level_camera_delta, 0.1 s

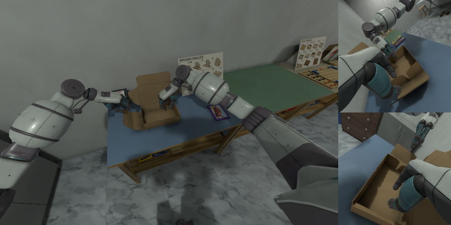R -14 557 545, 1 100 -1, -96 1 -28, 15, tips 21 33 153, 23 83 155, 9 53 90. L -272 499 467, 21 95 21, -94 26 -22, 13, tips 21 -35 154, 23 -81 155, 8 -54 93. Base. Head -13 48. Camera 646, 0 75 66, 100 0 0

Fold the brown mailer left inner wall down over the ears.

R490534496500500500499t500500500i500500500m500501503 L485502497497500497495t500496500i501504500m500500500 B500500500 E500500
